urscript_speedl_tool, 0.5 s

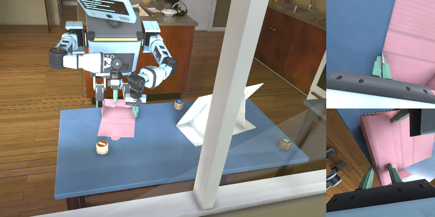R -211 826 1383, 1 95 -32, 4 -32 -95, 41. L -89 867 1303, 0 100 0, -100 0 -4, 1. Base. Camera 882, 4 53 85, 100 -8 0

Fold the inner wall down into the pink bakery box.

speedl(in_tool([-0.003, -0.002, 0.011, 0.13, 0.00, 0.00]), a=5) # right
rq_move(168) # right
speedl(in_tool([0.000, 0.000, 0.000, 0.00, 0.00, 0.00]), a=5) # left
rq_move(249) # left
set_base([0.000, 0.000, 0.000])
